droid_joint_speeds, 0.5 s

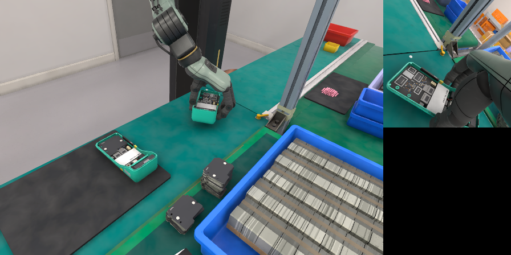R joints -54 -10 100 36 -78 -74, 177 340 41, 0 1 -100, -56 83 1, 64, tips 19 1 149, 27 83 150, 5 84 149, -16 83 146. Torso joints 755. Camera 675 696 460, -59 -50 -64, -69 72 7

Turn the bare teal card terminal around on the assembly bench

[-0.03, 0.29, -0.37, 0.05, -0.42, -0.70, 0.58, 0.000, 0.000, 0.000, 0.000, 0.000, 0.000, 0.000, 0.000, 0.000, 0.000, 0.000, 0.000, 0.000]
